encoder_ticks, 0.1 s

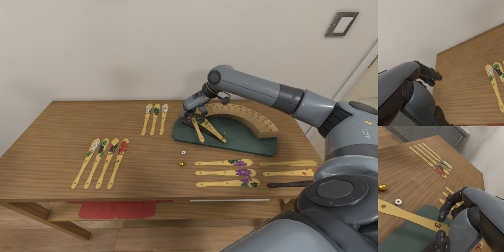R joints 36 72 -36 103 101 -62 -38, 565 -261 87, -2 0 -100, 40 92 -1, 6, tips 17 30 108, 25 60 109, 6 44 68, -13 41 61. L joints 24 61 7 129 60 -102 37, 516 319 295, 0 0 -100, -100 0 0, 96, tips 17 13 122, 29 -106 123, 6 -107 125, -18 -107 121. Torso joints 633. Base. Head -25 46. Camera 123 -34 569, 63 -29 -72, -42 -91 0
2459,2867,1639,3217,3194,1340,1613,6,17,30,108,25,60,109,6,44,68,-13,41,61,2323,2739,2123,3514,2729,882,2466,96,17,13,122,29,-106,123,6,-107,125,-18,-107,121,633,0,0,2048,1763,2571

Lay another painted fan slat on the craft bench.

2470,2848,1616,3260,3136,1367,1703,3,17,32,107,25,58,107,6,44,68,-13,41,60,2323,2739,2124,3514,2729,882,2466,96,17,13,122,29,-106,123,6,-107,125,-18,-107,121,633,0,0,2048,1763,2571
